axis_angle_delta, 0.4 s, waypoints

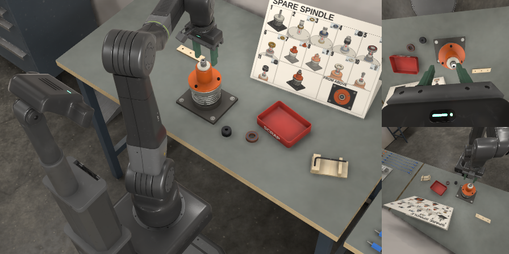R 452 103 239, 0 0 -100, 0 100 0, 54. Base. Camera -405 -671 1349, 43 45 -78, 64 -77 -9

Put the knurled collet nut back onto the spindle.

position: -3.9 -7.7 -5.1; rotation: 0.75 0.55 -0.37 0.1
base: 0.0 0.0 0.0
